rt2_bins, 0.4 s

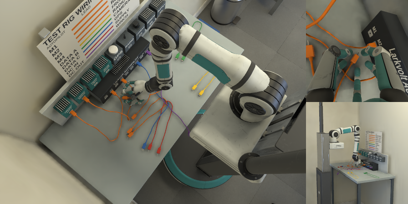R 529 172 885, 54 53 -66, 51 -83 -24, 49, tips 0 -31 147, 29 -9 146, 18 25 146, -20 29 148, -34 -14 149. Base. Camera 192 420 2126, 16 -24 -96, -79 -61 2

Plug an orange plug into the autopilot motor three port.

0 137 135 125 127 128 112 181 128 128 128 128 128 128 128 128 128 128 126 128 131 130 127 128 128 128
